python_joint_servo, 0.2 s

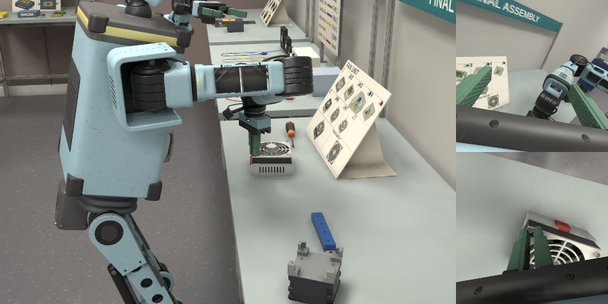R joints 106 13 -110 106 -94 71 -97, 373 -11 78, 0 0 -100, -18 98 0, 8. L joints 44 47 13 134 -79 64 2, 386 216 460, 49 -87 -7, -86 -49 14, 110. Torso joints 489. Base. Camera -220 -1513 756, 29 87 -39, 94 -33 -2
right.servo_j([1.847, 0.231, -1.914, 1.846, -1.638, 1.244, -1.700])
right.gripper.move(0.008)
left.servo_j([0.764, 0.815, 0.231, 2.339, -1.381, 1.118, 0.044])
left.gripper.move(0.110)
torso.move(0.489)
base.move(0.000, 0.000, 0.000)

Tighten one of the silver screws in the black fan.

right.servo_j([1.842, 0.231, -1.911, 1.849, -1.648, 1.249, -1.206])
right.gripper.move(0.000)
left.servo_j([0.761, 0.814, 0.231, 2.339, -1.381, 1.119, 0.042])
